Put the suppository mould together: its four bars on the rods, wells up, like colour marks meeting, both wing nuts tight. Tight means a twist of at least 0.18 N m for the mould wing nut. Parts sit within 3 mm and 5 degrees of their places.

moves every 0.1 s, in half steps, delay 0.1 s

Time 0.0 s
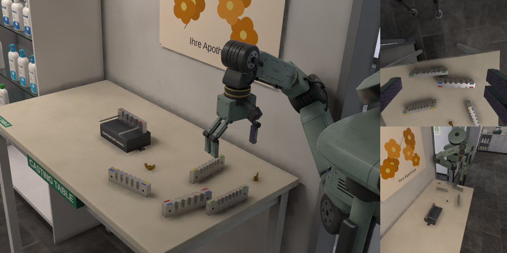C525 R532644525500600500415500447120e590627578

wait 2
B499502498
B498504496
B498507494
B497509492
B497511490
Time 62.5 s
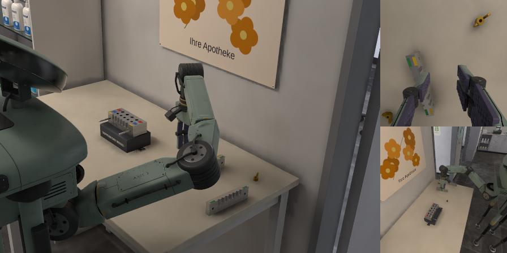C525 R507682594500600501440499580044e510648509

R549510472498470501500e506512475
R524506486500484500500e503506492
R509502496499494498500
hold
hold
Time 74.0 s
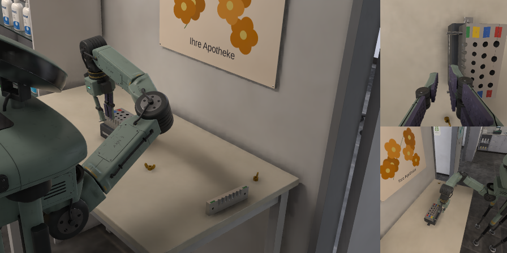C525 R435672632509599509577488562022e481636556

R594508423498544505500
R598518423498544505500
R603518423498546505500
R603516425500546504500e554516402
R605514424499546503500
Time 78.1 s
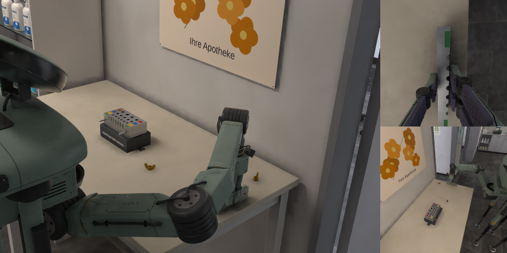C525 R535698549500600500562500422015e505653465

hold
hold
R500496500
R500482500
R502464499
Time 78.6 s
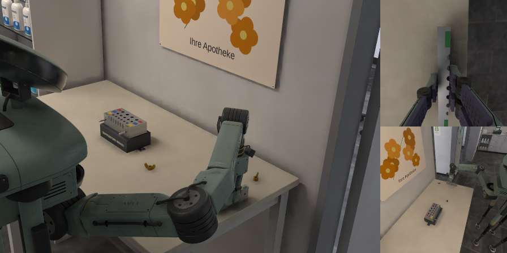C525 R535698549500600500562500422015e505653465

R500446500
R500434500
R498442501
R500458500
R500478500
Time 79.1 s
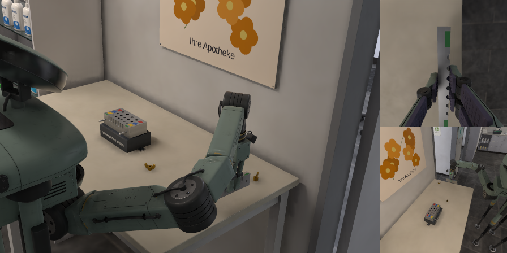C525 R535685549500600500562500421015e504647467

hold
hold
hold
R483500511500490500500
R461500526500480500500
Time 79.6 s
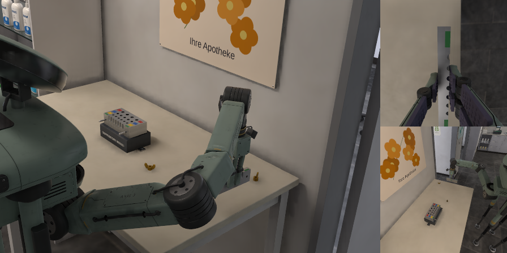C525 R535682549500600500562500422015e504646468

R434498543500466500500
R418496556500456500500
R404496563500448500500
R397498566501444502500
R394498565501442502500
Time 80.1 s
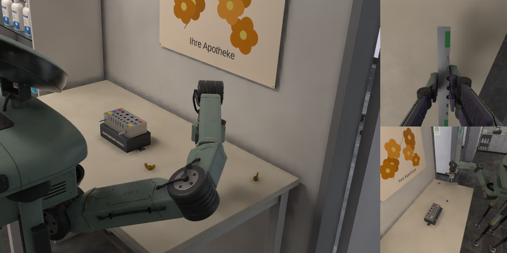C525 R515682562501600500586499449015e506645474

R397498566501444502500
R394496570500442500500e514502582
R394494570500442500500
R390494572501442502500
R392496571501444502500
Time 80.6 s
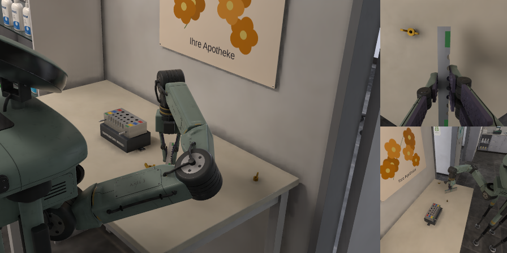C525 R488681580501600500600499499015e509645493

R392498571501444502500
R392498571500444500500
R395498567500444500500
R397498566501446502500
R399496567503454501500
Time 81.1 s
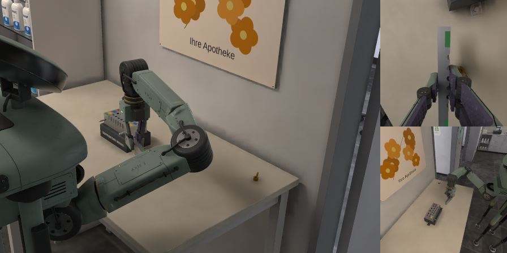C525 R460681598500600500588500548015e505643521

R400494569503464501500
R402494573502480499500
R408500581500492500500
R422506592
R442512595
